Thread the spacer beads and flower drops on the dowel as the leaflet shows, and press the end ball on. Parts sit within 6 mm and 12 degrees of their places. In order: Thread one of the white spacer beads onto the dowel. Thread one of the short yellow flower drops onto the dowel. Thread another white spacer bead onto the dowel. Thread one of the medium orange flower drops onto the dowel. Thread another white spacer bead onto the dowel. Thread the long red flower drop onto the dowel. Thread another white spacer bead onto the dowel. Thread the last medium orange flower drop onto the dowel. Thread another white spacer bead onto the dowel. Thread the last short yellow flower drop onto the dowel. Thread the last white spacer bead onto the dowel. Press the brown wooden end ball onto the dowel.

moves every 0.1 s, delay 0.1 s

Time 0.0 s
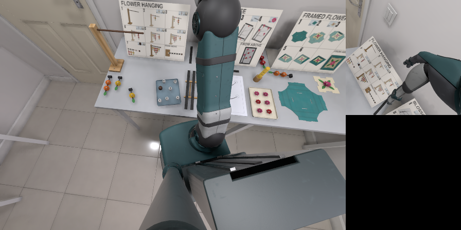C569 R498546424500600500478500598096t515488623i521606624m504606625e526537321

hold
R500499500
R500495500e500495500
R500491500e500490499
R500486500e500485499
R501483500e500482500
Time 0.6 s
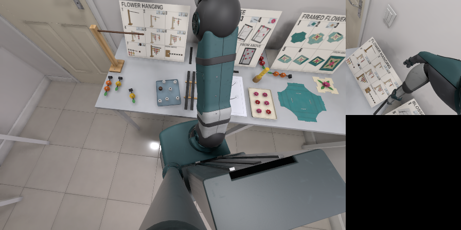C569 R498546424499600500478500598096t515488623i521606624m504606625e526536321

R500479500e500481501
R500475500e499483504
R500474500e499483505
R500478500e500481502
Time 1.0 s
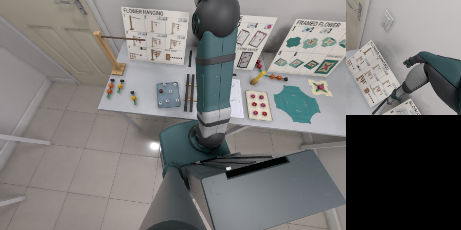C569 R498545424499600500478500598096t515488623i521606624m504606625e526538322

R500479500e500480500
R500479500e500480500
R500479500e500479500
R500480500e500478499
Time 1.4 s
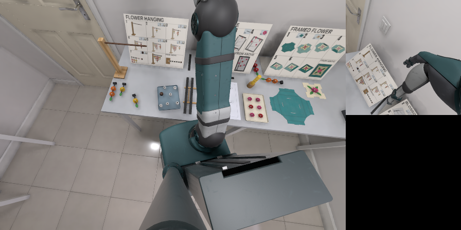C569 R498544424499600500478500598096t515488623i521606624m504606625e526538323

R500479500e500479500
R500480500e500479499
R500480500e500480500
R501479500e500480500
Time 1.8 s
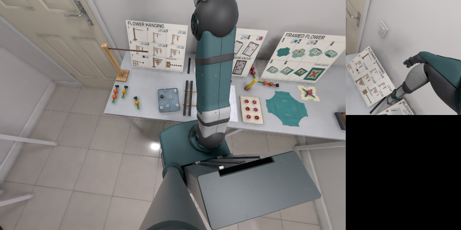C569 R498544424500600500478500598096t515488623i521606624m504606625e526538323

R501480500e500479500
R500481500e500479499
R500479500e500480501
R500480500e500480500
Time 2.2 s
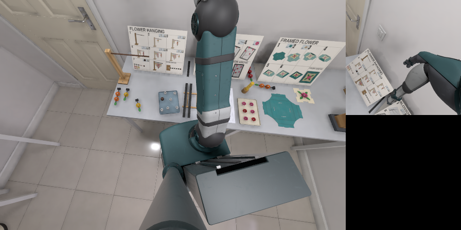C569 R498544424500600500478500598096t515488623i521606624m504606625e526538323

R500480501e500480501
R500479500e500479500
R500479500e500479500
R500479500e500479499
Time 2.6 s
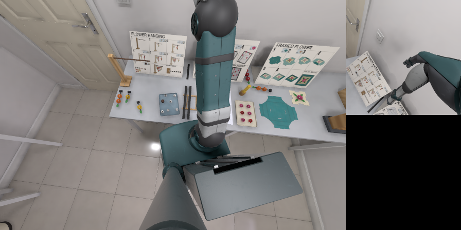C569 R498544424500600500478500598096t515488623i521606624m504606625e526538323

R500479500e500479500
R500479500e500479499
R500479500e500479500
R500479500e500478500
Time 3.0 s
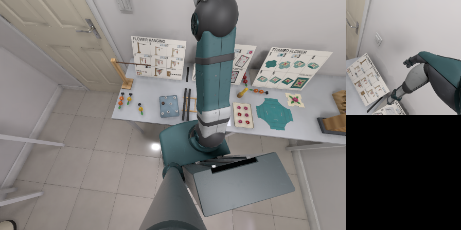C569 R498544424500600500478500598096t515488623i521606624m504606625e526538323

R500480500e500478499
R500482500e501477497
R500485500e502475494
R501490500e501482495
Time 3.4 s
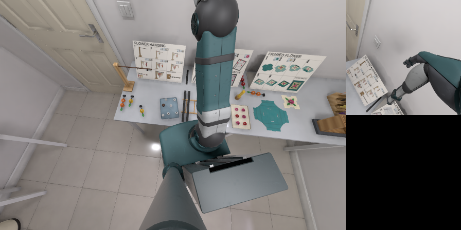C569 R498545424499600500478500598096t515488623i521606624m504606625e526538322

R501495500e501493498
hold
hold
hold
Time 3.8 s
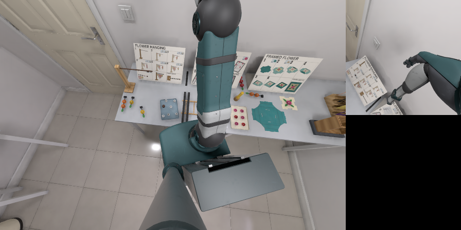C569 R498546424500600500478500598096t515488623i521606624m504606625e526537321

hold
B500500502
B499500508
B497500517
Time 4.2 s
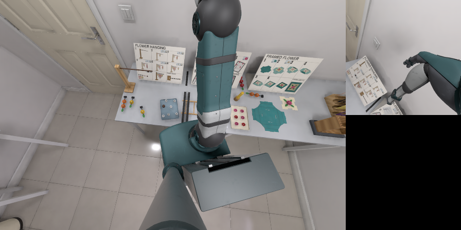C569 R498546424500600500478500598096t515488623i521606624m504606625e526537321

B495500525
R499499498 B494500533
B493500541
R499500500 B492500548
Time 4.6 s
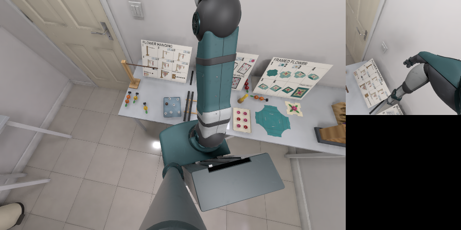C569 R498546424499600500478500598096t515488623i521606624m504606625e526537321

B490500555
B489499561
R500499499 B489499567
B488499571
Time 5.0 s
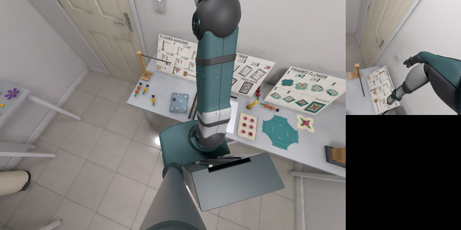C569 R498546424499600500478500598096t515488623i521606624m504606625e528537322

R499500500 B487499574
B486499578
B486499581
B485499583
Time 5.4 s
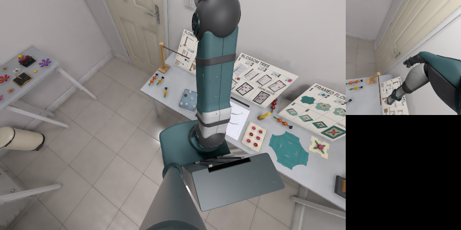C569 R498546424499600500478500598096t515488623i521606624m504606625e528537322

B485499584
B485499584
B486499583
B486499580
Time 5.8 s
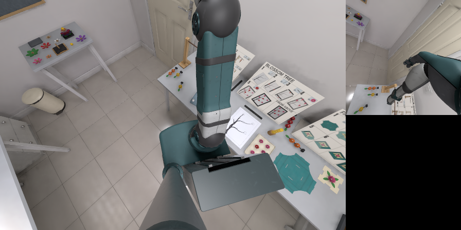C569 R498546424499600500478500598096t515488623i521606624m504606625e528537322

B486499578
B487499576
B488499572
B488499566
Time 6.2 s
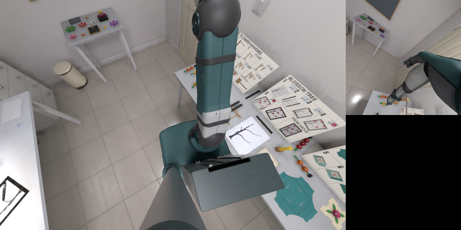C569 R498546424499600500478500598096t515488623i521606624m504606625e528537322

B489499560
B490499554
R501500500 B492499548
B493499541
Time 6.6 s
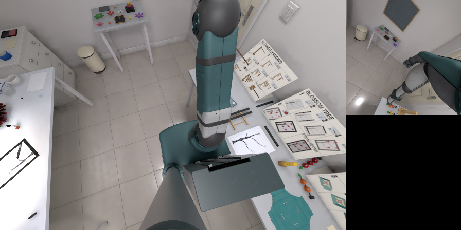C569 R498546424499600500478500598096t515488623i521606624m504606625e526537321

B494500533
B495500525
R501500500 B497500517
R501500501 B499500509
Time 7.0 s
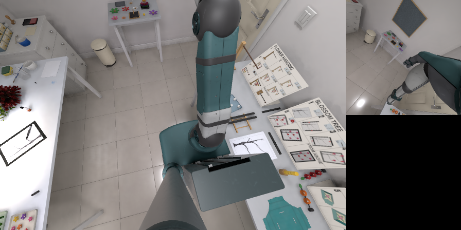C569 R498546424500600500478500598096t515488623i521606624m504606625e526537321

B500500500
B500500491
B500500481
B500500472
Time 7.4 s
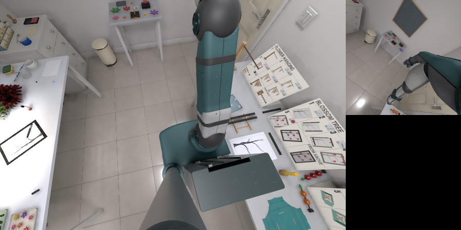C569 R498546424500600500478500598096t515488623i521606624m504606625e526537321

R502500501 B500500464
B500500456
B500500448
B500500441
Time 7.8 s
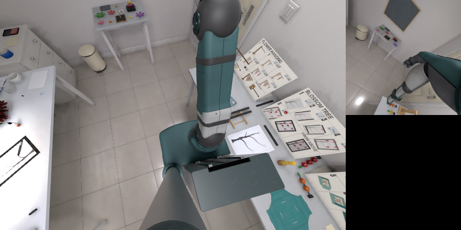C569 R499546424500600500478500598096t515488623i521606624m504606625e525537321

R501500500 B500500434
B500500430
B500500426
B500500422
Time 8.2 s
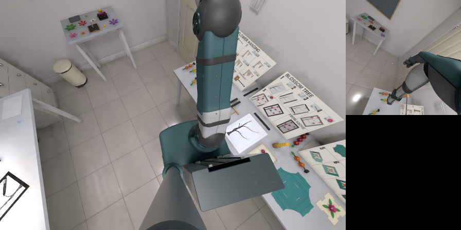C569 R499546424500600500478500598096t515488623i521606624m504606625e525537321

B500500418
B500500417
R501500500 B500500417
B500500418
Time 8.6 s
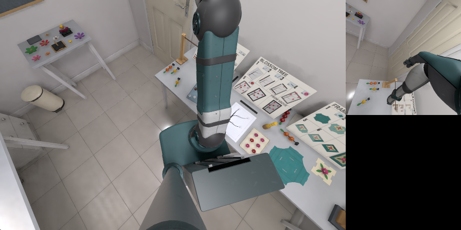C569 R499546424500600500478500598096t515488623i521606624m504606625e524537321

R501499500 B500500420
B500500421
B500500425
B500500430
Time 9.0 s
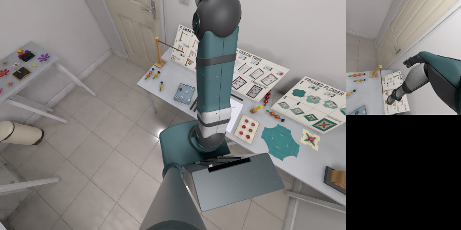C569 R499546424500600500478500598096t515488623i521606624m504606625e526537321

B500500435
R500500500 B500500441
R500500500 B500500448
B500500456
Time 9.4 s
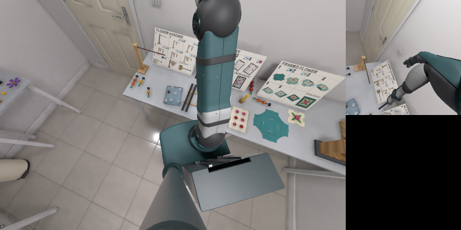C569 R499546424500600500478500598096t515488623i521606624m504606625e526537321

R499500499 B500500464
B500500473
B500500482
B500500491
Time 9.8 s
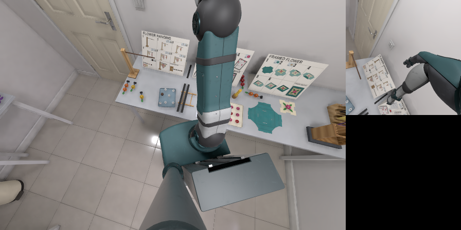C569 R498546424500600500478500598096t515488623i521606624m504606625e526537321

R499500500
hold
hold
hold
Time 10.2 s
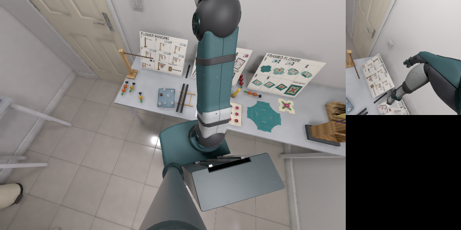C569 R498546424500600500478500598096t515488623i521606624m504606625e526537321

hold
Rm500498500
Ri498500500m500481499
Ri496500500m500456485
Ri495500500m501445462
Rm502459456
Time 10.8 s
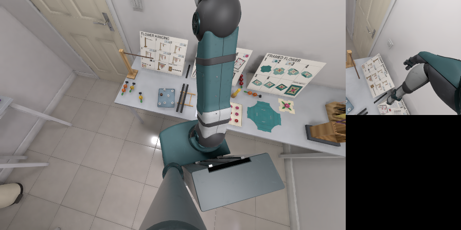C569 R498546424500600500478500598092t515488623i519606624m504584623e526537321

Ri498500500
Rm501496487
Rm501499493
Rt500501500i499499500m500500495
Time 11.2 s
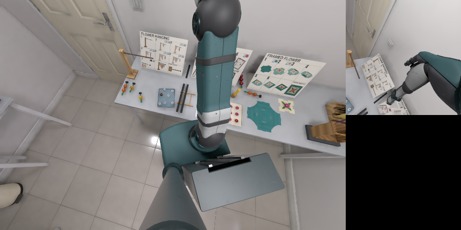C569 R498546424500600500478500598072t515488623i516605624m506544579e526537321

R500503499t500511501i499489501
R500509498500502501500t500514501
R501519495500504503500t500515501i500486501
R502531492500506505500t500513500i501487500
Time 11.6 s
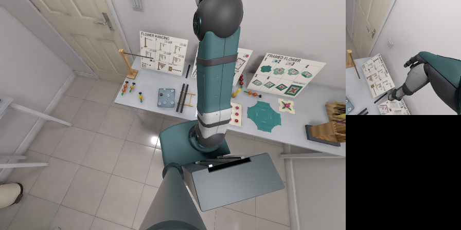C569 R498549424498600500480500598055t515499624i515595625m506544574e527534316

R502543489501508506500t500513500i501487500
R503553487501510508500t500513500i500488500
R503558485501511509500t500512500i500488500
R503561485500511509500t500510500i500488500
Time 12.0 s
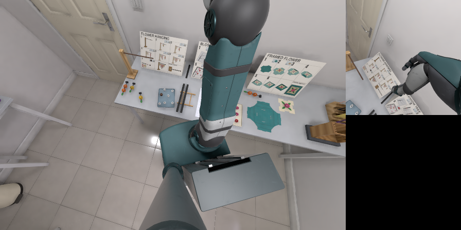C569 R498565420490599501491498600034t515513624i516580625m506544574e530528305

R503562485500510509500t500509500i500495500
R503562485500510509500t500502500i500495500
R504562484500510509500t500503500
R504561484501510509500t500502499i500496499
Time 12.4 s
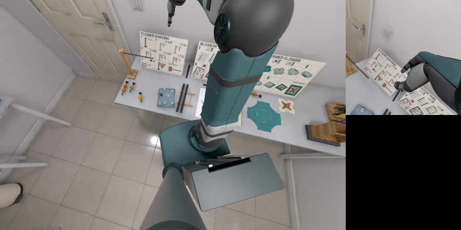C569 R499592413477597505507497600019t515523625i516571625m506544574e532525297

R504562485501510509500t501511498i501489498m500500497
R505562485500511510500t500503499i500497499m501500500
R505561485500511510500t500507499i500493499m500500498
R504561485500510510500t499495501i499506501m500500502
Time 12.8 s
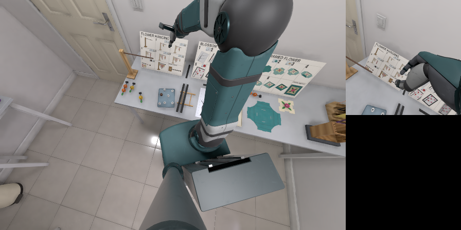C569 R500618407464593510523498597008t516530623i516562624m506544573e532526299

R503561485501509509500
R503561485501509510500
R503562485500510510500
R503561486500510510500
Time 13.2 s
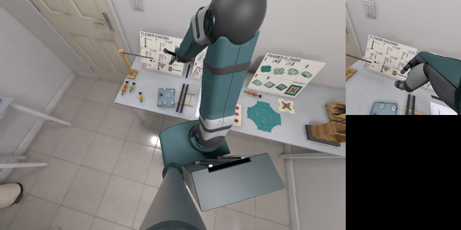C569 R501644401453587517537501593015t515526624i515568625m506544574e529531311

R503556488501508509500
R503548489501507508500
R503535491500505506500
R502522495500503504500
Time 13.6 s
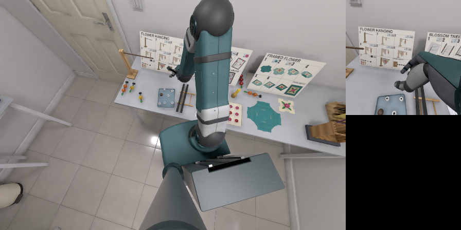C569 R501670395444579525548507587016t515525624i515568625m506544575e525545331

R501511498500502502500
hold
hold
R500500500
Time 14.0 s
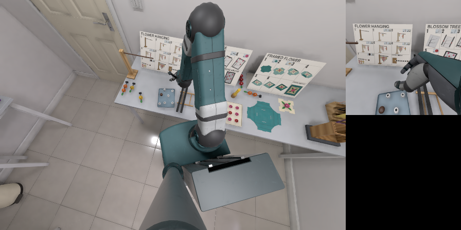C569 R502674394442577526550509586016t515525624i515568625m506544575e524548333

hold
R500501499
R499504495501499500500
R498510490
R496520482501498500500
R495529474502497500500
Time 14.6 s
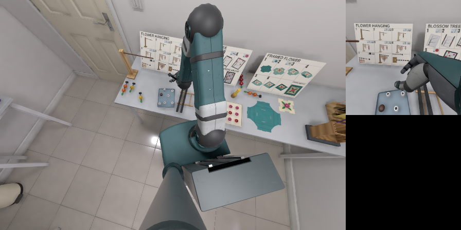C569 R501676392442577526550508586016t515525624i515568625m506544575e523549335

R493537465503495500500
R492542459503494500500
R492545456503494500500
R491545459503494500500
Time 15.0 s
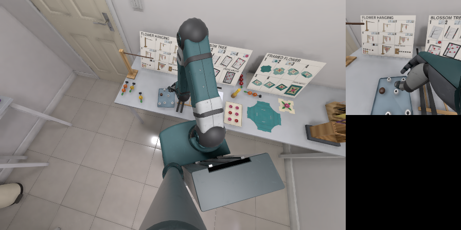C569 R498691378441577525544505590016t515525624i515568625m506544575e517564344

R489541467503494500500
R488534476502494500500
R489524488501496500500
R491514497501497501500
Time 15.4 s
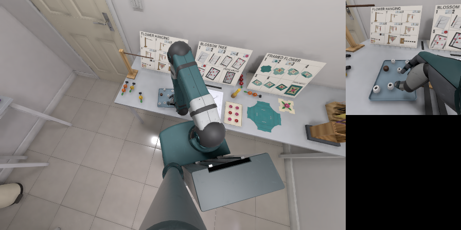C569 R494709363439576522535501594016t515525624i515568625m506544575e508587351

R495506500
hold
hold
hold
hold
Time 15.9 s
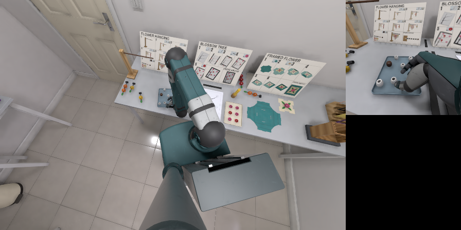C569 R492712363438575522533500594016t515525624i515568625m506544575e506592351

R499501501
R497504502500499500500
R494508503
R492511504500498500500
R491513504500498500500
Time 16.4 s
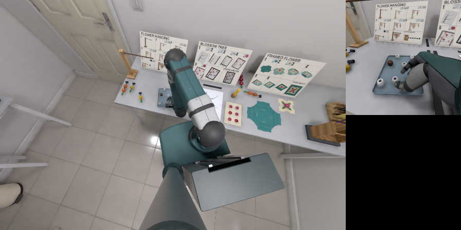C569 R490715364437575521532500595016t515525624i515568625m506544575e505593351

R490512504500498500500
R493509503500498500500
R496505502
hold
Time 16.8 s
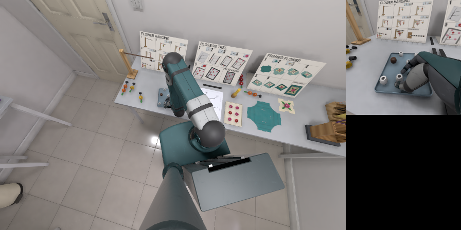C569 R486719365437575519529500596016t515525624i515568625m506544575e503598351

hold
R500500500
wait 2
R500500499t501505500i500496500
hold
Rt500505500
Rt500504500i500496500
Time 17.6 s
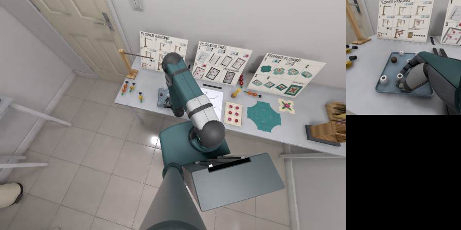C569 R486720365437575519529500596011t515528624i516566625m506544575e502598351

Rt500503500i500496500
Rt500499500i499500500
Rt500503499i500497499m500500498
Rt500504499i500496499m500500497
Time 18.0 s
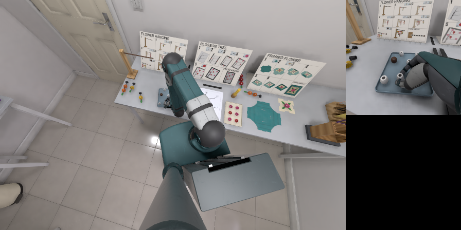C569 R486720365437575519529500596009t515530624i515564625m506544574e502598351

Rt500506499i501495499m500500497
Rm500500497
R500499500m500500497
R500494500m500500497
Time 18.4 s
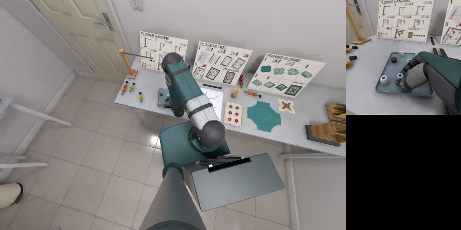C569 R486720365437575519529500596007t515531624i516563625m506544571e502598351

R500487501m500500497
R501476506499504504500
R502467512498510510500
R504464525496518520500
